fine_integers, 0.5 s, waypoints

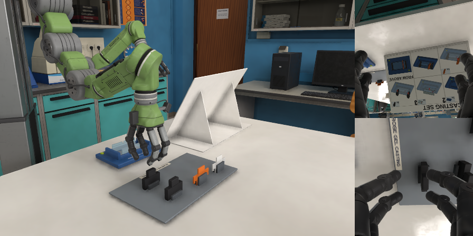R 318 -608 988, 0 1 -100, 54 -84 -1, 35, tips 18 -25 147, 18 26 146, -18 26 146, -18 -26 146. L 484 17 1129, 24 -48 -85, 93 35 7, 126, tips 18 74 147, 18 -74 147, -18 -74 147, -18 74 147. Base. Camera 179 -1302 1297, 30 91 -28, 95 -31 0
31771,-60809,98840,-30079,-8764,-43,3490,1843,-2538,14664,1842,2553,14629,-1842,2591,14625,-1842,-2586,14632,48391,1734,112875,15123,21422,-3583,12610,1842,7401,14657,1842,-7407,14654,-1842,-7407,14654,-1842,7407,14654,0,0,0

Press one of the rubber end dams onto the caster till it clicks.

32098,-63217,98039,-30136,-8928,-19,3543,1843,-2560,14671,1842,2587,14636,-1842,2625,14611,-1842,-2621,14618,48374,1787,112827,15123,21426,-3585,12610,1842,7401,14657,1842,-7407,14654,-1842,-7407,14654,-1842,7409,14653,-8,-32,2
